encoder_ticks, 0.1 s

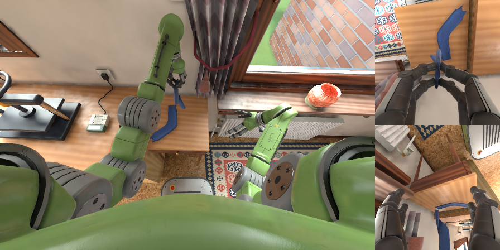R joints 34 -23 52 79 163 137 -44, 439 -271 872, 26 48 -84, -87 50 1, 126, tips 18 -74 147, 18 74 147, -18 74 147, -18 -74 147. L joints -17 24 72 15 57 -145 -28, 589 44 1036, 0 0 -100, 21 98 0, 0, tips 18 9 144, 18 -8 143, -18 -8 144, -18 8 144. Torso joints 723. Base. Camera 97 -3 1550, 45 -1 -89, -2 -100 0
2429,1782,2642,2945,3905,3602,1542,126,18,-74,147,18,74,147,-18,74,147,-18,-74,147,1857,2324,2869,2218,2702,399,1735,0,18,9,144,18,-8,143,-18,-8,144,-18,8,144,723,0,0,2048

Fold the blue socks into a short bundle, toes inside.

2429,1782,2642,2945,3905,3602,1542,126,18,-74,147,18,74,147,-18,74,147,-18,-74,147,1867,2340,2859,2205,2685,420,1782,0,19,-7,136,18,14,132,-18,15,132,-18,-15,132,723,0,0,2048
